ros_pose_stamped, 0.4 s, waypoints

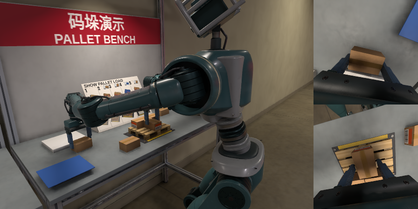R 382 -103 74, 0 0 -100, 27 96 0, 63. L 597 198 32, 0 0 -100, 17 99 0, 82. Base. Camera -171 790 444, 49 -83 -26, -87 -50 -4
right_pose: {position: {x: 0.3823, y: -0.1032, z: 0.0736}, orientation: {x: 0.136, y: 0.991, z: 0.000, w: 0.002}}
right_gripper: {position: 0.0632}
left_pose: {position: {x: 0.5967, y: 0.1979, z: 0.0321}, orientation: {x: -0.084, y: -0.996, z: 0.001, w: 0.001}}
left_gripper: {position: 0.0822}
base: {forward: 0.0000, left: 0.0000, turn_left: 0.000}

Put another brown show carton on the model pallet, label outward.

right_pose: {position: {x: 0.3685, y: -0.1566, z: 0.1016}, orientation: {x: 0.106, y: 0.994, z: 0.000, w: 0.002}}
right_gripper: {position: 0.0793}
left_pose: {position: {x: 0.5567, y: 0.1537, z: 0.0741}, orientation: {x: -0.237, y: -0.971, z: 0.001, w: 0.000}}
left_gripper: {position: 0.0764}
base: {forward: -0.0001, left: 0.0000, turn_left: 0.000}
